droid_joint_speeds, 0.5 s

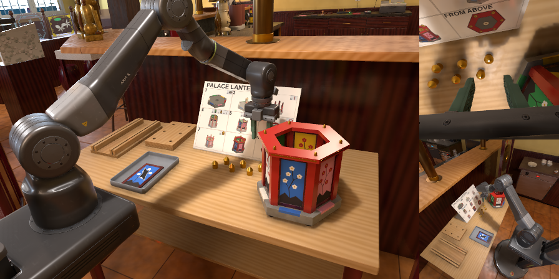R joints 17 62 57 0 61 -16, 663 -248 144, -1 0 -100, -1 -100 0, 44. Torso joints 540. Base. Camera -222 -630 610, 74 51 -44, 54 -84 -7

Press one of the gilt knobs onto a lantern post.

[-0.01, 0.25, -0.02, -0.01, -0.24, -0.20, 0.60, 0.000, 0.000, 0.000, 0.000]
